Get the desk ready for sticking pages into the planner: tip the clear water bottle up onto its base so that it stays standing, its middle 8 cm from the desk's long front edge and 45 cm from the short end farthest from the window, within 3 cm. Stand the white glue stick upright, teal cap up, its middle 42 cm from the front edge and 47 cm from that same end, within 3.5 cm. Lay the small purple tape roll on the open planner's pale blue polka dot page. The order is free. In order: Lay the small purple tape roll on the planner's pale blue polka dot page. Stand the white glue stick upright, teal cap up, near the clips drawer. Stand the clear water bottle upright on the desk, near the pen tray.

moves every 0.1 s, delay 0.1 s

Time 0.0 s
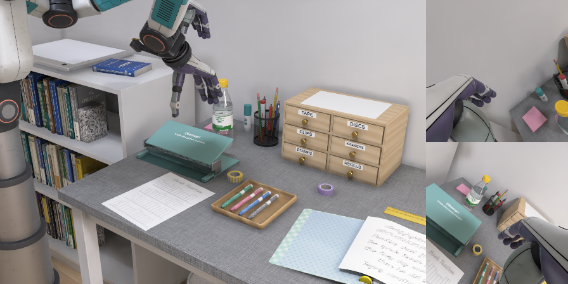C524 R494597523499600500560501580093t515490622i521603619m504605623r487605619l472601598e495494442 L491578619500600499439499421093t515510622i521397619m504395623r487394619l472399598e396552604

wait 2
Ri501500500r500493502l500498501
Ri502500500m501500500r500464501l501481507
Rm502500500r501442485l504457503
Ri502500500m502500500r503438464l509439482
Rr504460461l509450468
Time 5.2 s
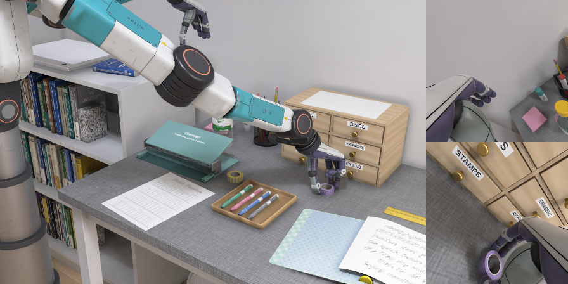C524 R580657532515597479579501562039t515521622i524576623m506574623r491531578l481532571e491570491 L491578619500600499439499421093t515510622i521397619m504395623r487394619l472399598e396552604

Rt501512496i499489498m500490497r500499497l501500498
Rt502520493i499487497m500487496r500499496l502499496
Rt502522493i499485497m500486496r500499496
Rt502521494r500499496l502500496
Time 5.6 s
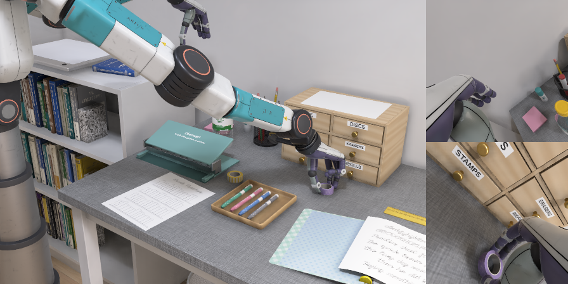C524 R580657532515597479579501562031t515523621i524569622m506569622r491531576l482532569e491570491 L491578619500600499439499421093t515510622i521397619m504395623r487394619l472399598e396552604

Rr500499496l502500496
Rt501517495i498489498m500491497r500499496
Rt501514497i498492499m500493499r500499496l501499496
Rt501509498i498494499m500495499r500499496l501499496
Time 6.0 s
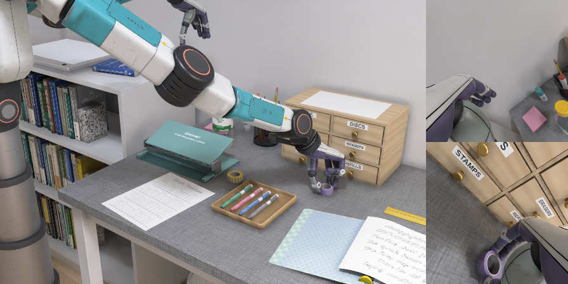C524 R580657532515597479579501562031t515522621i524568623m506567622r492529572l483531563e491570491 L491578619500600499439499421093t515510622i521397619m504395623r487394619l472399598e396552604

R499497500t501506498i499495499m500497499r500499496
R500490499t501504499i499496499r500499496l500500497
R500482499t500503500i500498500m500499500r500500497l500501499
R500476499t500503500m500499500r500501498l500501501
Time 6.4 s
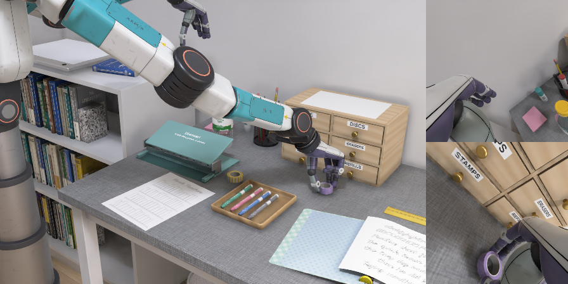C524 R580655532515597479579501562032t515520621i524568623m506567622r492528568l483530559e491570488 L491578619500600499439499421093t515510622i521397619m504395623r487394619l472399598e396552604

R499473499t500507499i500497500m500498500l501501503
R499471499t500505499m500498499l501500502
R500475500500500500500i499496499m500496499r500501500l501500502
R500487500t501504500m500497500r500500501l500500503
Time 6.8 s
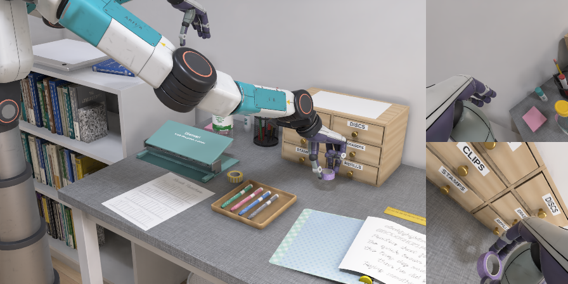C524 R580642531515597479579501562033t515520622i524568623m506568623r492529568l483531560e493568476 L491578619500600499439499421093t515510622i521397619m504395623r487394619l472399598e396552604

Rt501503500r500500502l500500504
Rt501503500i500497500r499500503l500500505
Rt500503499r499501503l500501505
R499496496i500498500m500499499r499501503
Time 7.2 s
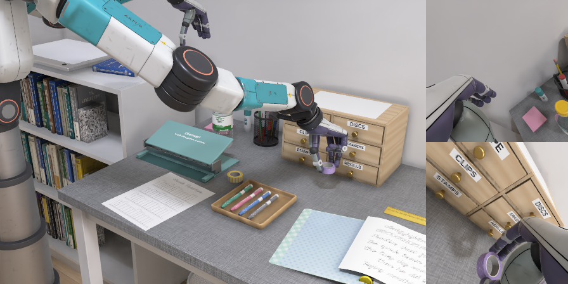C524 R580641531515597479579501562033t516519622i524568623m506567623r492529571l483531563e493567476 L491578619500600499439499421093t515510622i521397619m504395623r487394619l472399598e396552604

R497490488t500502499l500501504
R494487477r500500501
R491489466r500500501
R489494458t500503500l500500502e498483456
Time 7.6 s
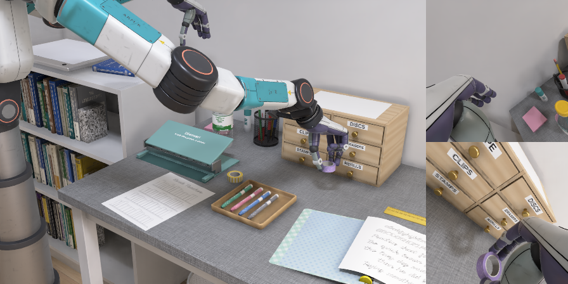C524 R578637524515597479579501562034t515518622i524567623m506567623r491531575l482531567e492564463 L491578619500600499439499421093t515510622i521397619m504395623r487394619l472399598e397552604

R489499455e497480457
R489502455
R489504455
R490506455
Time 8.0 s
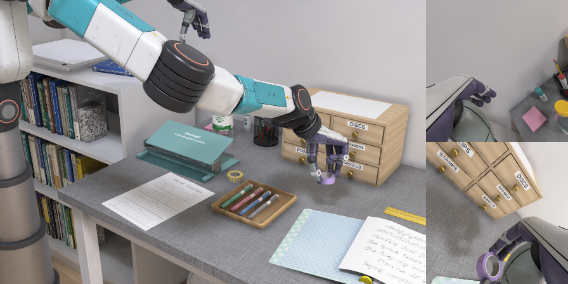C524 R573637505515597479579501562033t515518622i524567623m506567623r491531576l482531568e490555446 L491578619500600499439499421093t515510622i521397619m504395623r487394619l472399598e397552604

R490510455r500500501l501501501
R491513456
R491518461
R493523470r500500499l500500501
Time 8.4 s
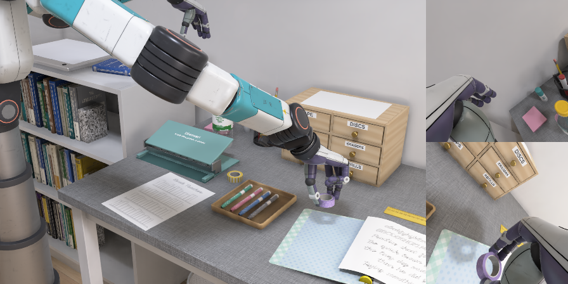C524 R569642485515597479579501562033t515518622i524567623m506567623r491531577l482532568e488549437 L491578619500600499439499421093t515510622i521397619m504395623r487394619l472399598e397552604

R495526483
R498525493
R499520499
R500513500
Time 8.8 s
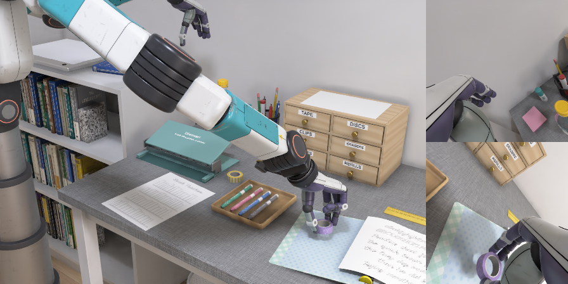C524 R568653479515597479579501562033t515518622i524567623m506567623r491531577l482532568e486556439 L491578619500600499439499421093t515510622i521397619m504395623r487394619l472399598e397552604

R500506500
hold
hold
hold
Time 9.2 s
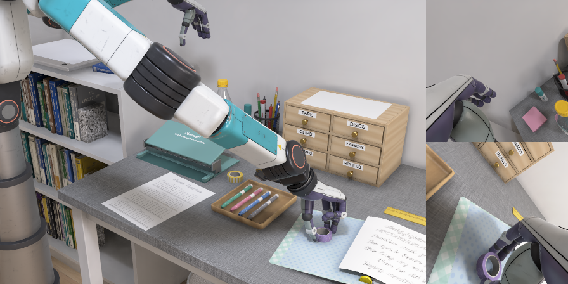C524 R568655479515597479579501562033t515518622i524567623m506567623r491531577l482532569e486558440 L491578619500600499439499421093t515510622i521397619m504395623r487394619l472399598e397552604

hold
Rt500502500 L488491503
R500498500t500501500i500499500 L475483507
R499497500t500499500i500501500m500501500r500499500 L462484510
Rr500500501 L454489512
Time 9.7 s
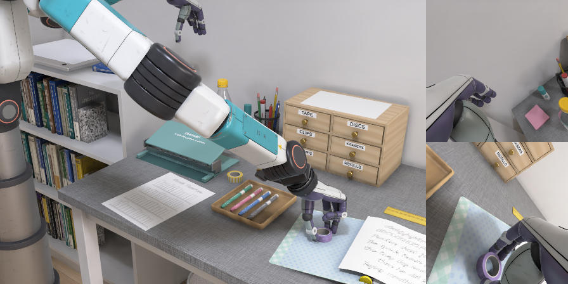C524 R568655479515597479579501562034t515518622i524567623m506567623r491531577l482532569e486557440 L486574620500600499439500421093t515510622i521397619m504395623r487394619l472398598e393552607

R500498499t500499500i500501500r500500499 L449493514
R500496499t500499500i500501500m500502500r500500499 L447495515e454506518
R499489500t500497500i500503500m500503500 L447498515e452505516
R499481501t500495500i500508500m500508500r500501500 L447499515e451505513
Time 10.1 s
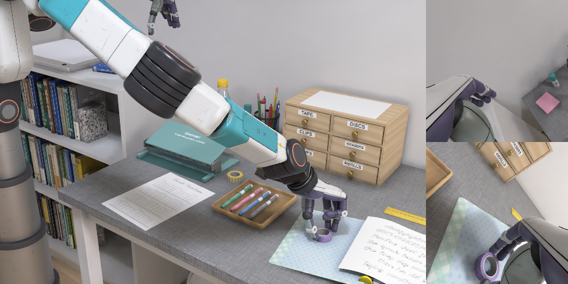C524 R568654479515597479579501562036t515517622i524568623m506568623r491531577l482532569e486557440 L465571626500600500439500421093t515510622i521397619m504395623r487394619l472398598e374556615

R499473504t500492500i500513500m500512500l500501501 L447502514e450505509
R498467511t500491500i500514500m500514500r500500501l500501502 L447503514e448503506
R495468525t500492500i500511500m500512500 L449506513
R492472538t500496500 L453509512
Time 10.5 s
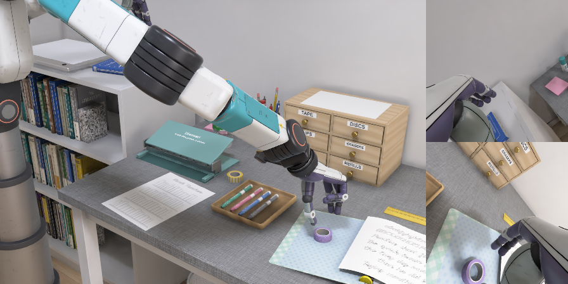C524 R567641482515597479579501562059t515508622i524583623m506582623r491531578l482532570e487547435 L439572633500600500439500421093t515510622i521397619m504395623r487394619l472398598e346558619

R492475543t500499500 L464513509
R492476544t500502500 L475515506
R491478544 L487511503
R490478545t500502500 L495504501
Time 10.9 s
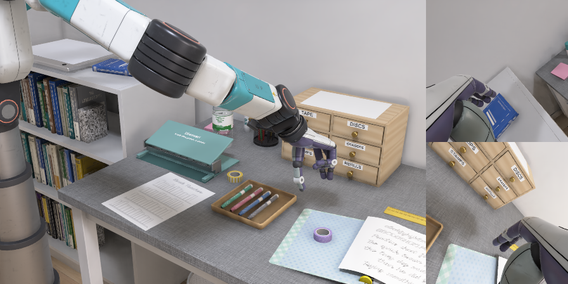C524 R563630501515597479579501561065t515507622i524587623m506587623r491531578l482532570e489549438 L424577637500600499439499421093t515510622i521397619m504395623r487394619l472398598e332559618

R489479546
R489479547
R489480547
R489480546
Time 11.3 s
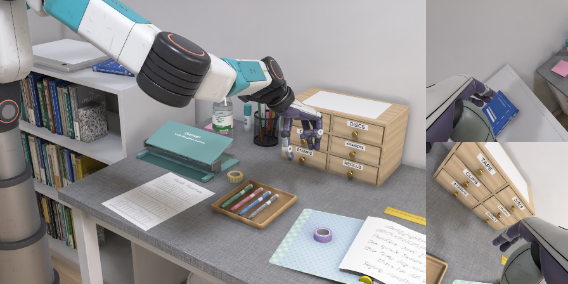C524 R558621522515597479579501561064t515508622i524587623m506587623r491531578l482532570e491557448 L424578637500600499439499421093t515510622i521397619m504395623r487394619l472398598e332559618

R488480545
R487480546
R487481547
R488482547
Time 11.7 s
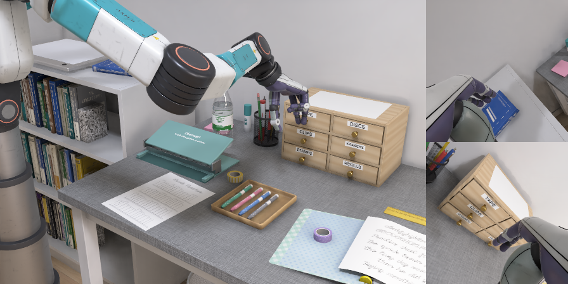C524 R553612542515597479579501561064t515508622i524587623m506587623r491531578l482532570e492564463 L424578637500600499439499421093t515510622i521397619m504395623r487394619l472398598e332559618

R489483547
R489483546
R490483546
R490483547
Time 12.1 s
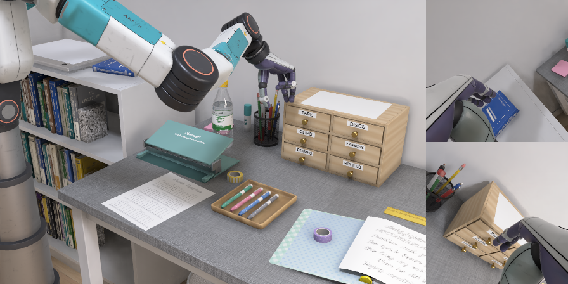C524 R549606561515597479579501561064t515508622i524587623m506587623r491531578l482532570e493567477 L424578637500600499439499421093t515510622i521397619m504395623r487394619l472398598e332559618

R490484547e500496546
R489485547e499494545
R489487545
R490490542
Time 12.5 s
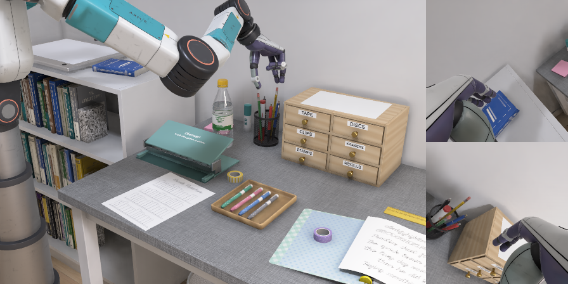C524 R544598584515597479579501562064t515508622i524587623m506587623r491531578l482532570e492566502 L424578637500600499439499421093t515510622i521397619m504395623r487394619l472398598e332559618

R491495535
R493501527
R496502514
R499500504
